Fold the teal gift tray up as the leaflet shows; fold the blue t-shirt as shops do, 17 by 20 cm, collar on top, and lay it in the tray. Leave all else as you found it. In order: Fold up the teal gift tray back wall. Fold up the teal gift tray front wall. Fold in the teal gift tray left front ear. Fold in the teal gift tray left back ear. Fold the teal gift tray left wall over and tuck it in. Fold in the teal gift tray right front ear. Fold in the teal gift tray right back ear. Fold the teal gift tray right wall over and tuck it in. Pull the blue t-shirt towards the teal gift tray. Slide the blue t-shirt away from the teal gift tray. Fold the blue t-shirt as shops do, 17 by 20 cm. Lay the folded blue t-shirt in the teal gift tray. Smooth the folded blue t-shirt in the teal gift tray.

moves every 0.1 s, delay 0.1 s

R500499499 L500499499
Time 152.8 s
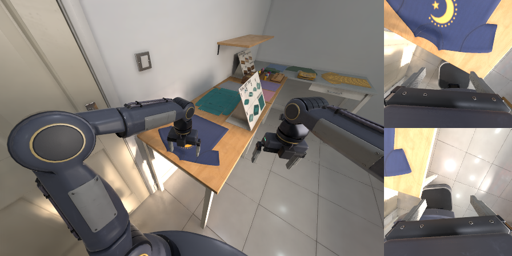C541 R574605319500600500597500477110e583539242 L493620345500600500597500478110e443540288 E513540

E490504
E466516
E432531
E399546
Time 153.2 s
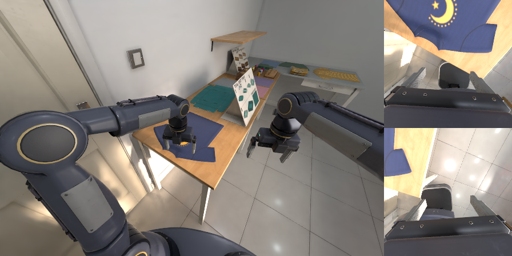C544 R563604327500600500599500489110e581538251 L480619344500600500599500489110e437539282 E506543

E377556
E369560
E380555
E407542
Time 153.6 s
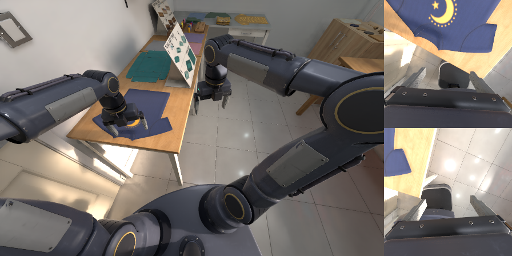C557 R506599348500600500592500539110e559533291 L425614321500600500592500539110e418534246 E476557

L500500499 E444525
hold
R500500499
hold
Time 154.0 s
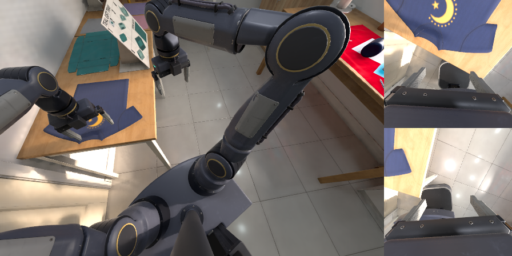C562 R483598349500600500583500556110e546531303 L409612307500600500583500556110e417532232 E465562

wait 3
L500499499
R500496499 L500496499
R500491499e500492500 L500492499e500492500
R500486499e500486500 L501486499e500486501
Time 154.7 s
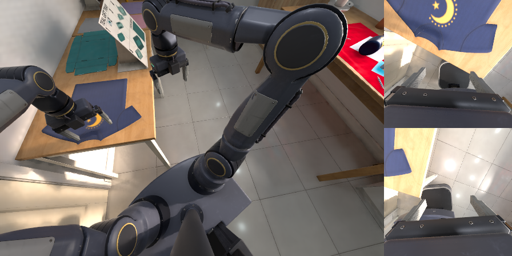C562 R483597349500600500583500556110e546531303 L409612306500600500583500556110e417532231 E465562

R501482499e500481500 L501482499e500481501
R501479499e500480500 L501478499e500480500
R500474499e500479500 L500474500e500479500
R500474499e500479500 L500474499e500479500
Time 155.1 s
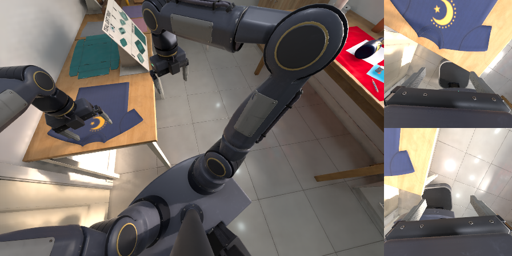C562 R483596349500600500583500556110e546531303 L409611307500600500583500556110e417532231 E465562

R501477499e500479500 L500478499e500479500
R501477499e500478500 L501477499e500479500
R500479499e500479501 L501479499e500479501
R500479499e499479501 L500479499e500479500
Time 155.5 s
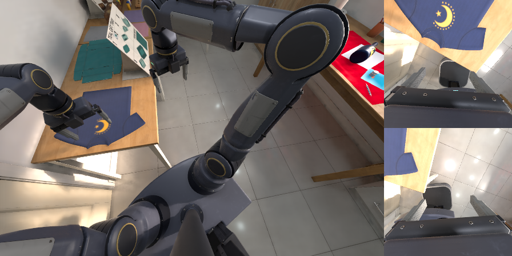C562 R483596348500600500583500556110e546531303 L409610306500600500583500556110e417532231 E465562

R501480499e499479500 L500480499e500479501
R501478499e500479500 L500479499e500480501
R500478499e500479501 L501479499e500479501
R500478499e500479501 L501478499e499479500
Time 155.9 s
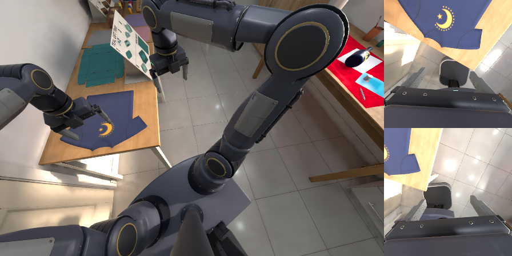C562 R483596348500600500583500556110e546531303 L409610306500600500583500556110e417532231 E465562

R500479499e499478500 L500478499e499479501
R501479499e499479500 L500478499e500479501
R501478499e500479500 L501478499e500479501
R501477499e500479500 L501477499e500479500
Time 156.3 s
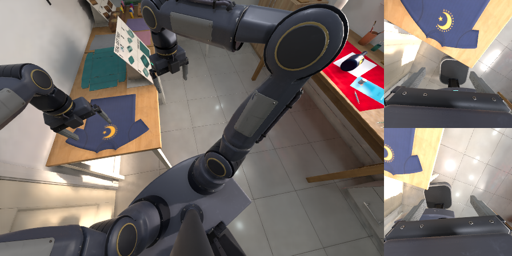C562 R483596348500600500583500556110e546531303 L409610306500600500583500556110e417532231 E465562

R500479499e500479501 L500480499e500479501
R500479499e499479501 L500479499e500479501
R501478499e499478500 L500478499e500479501
R501478499e500479500 L500478499e500479500
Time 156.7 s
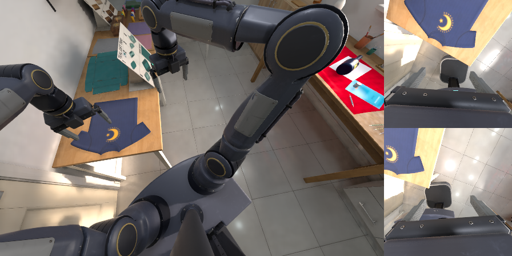C562 R483596348500600500583500556110e546531302 L409610306500600500583500556110e417532231 E465562

R500479499e500479501 L501479499e500479501
R500479499e499479501 L501479499e500479501
R500479499e499478500 L501479499e499479501
R501482499e500479500 L500482499e499479502
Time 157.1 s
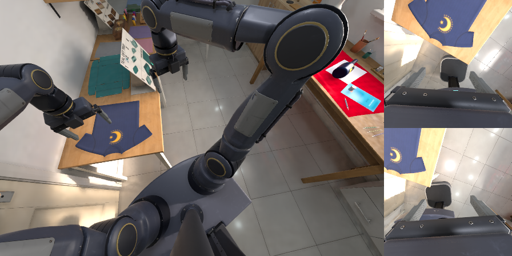C562 R483596349500600500583500556110e546531303 L409611306500600500583500556110e417532231 E465562

R501487499e500482501 L500487499e499482502
R501493499e500490501 L501493499e500490501
hold
hold
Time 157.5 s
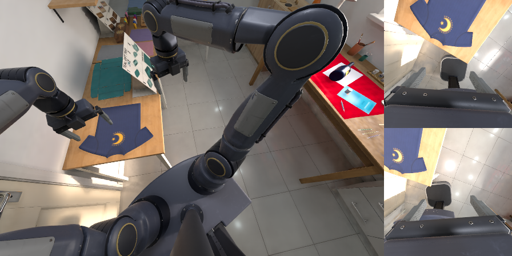C562 R483598348500600500583500556110e546531303 L409612306500600500583500556110e417532231 E465562

R500498499
hold
hold
B500498500
